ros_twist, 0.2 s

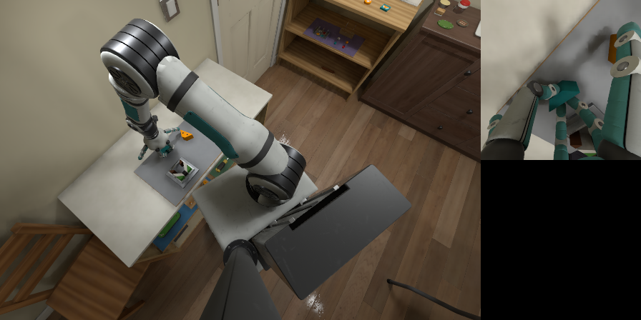R 511 247 48, 0 0 -100, -98 -19 0, 21, tips 0 -17 147, 110 -36 131, 10 15 146, -11 16 147, -110 -36 132. Camera -11 158 895, 30 -20 -93, -55 -83 0

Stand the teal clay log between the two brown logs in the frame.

twist: {linear: {x: -0.002, y: 0.000, z: 0.006}, angular: {x: 0.00, y: 0.00, z: -0.04}}
gripper: {position: 0.005}
thumb: {thumb_x: 0.000, thumb_y: 0.005, thumb_z: -0.004}
index: {index_x: -0.017, index_y: 0.005, index_z: 0.015}
middle: {middle_x: -0.002, middle_y: -0.005, middle_z: -0.004}
ring: {ring_x: 0.000, ring_y: 0.000, ring_z: 0.000}
little: {little_x: 0.015, little_y: 0.005, little_z: 0.013}
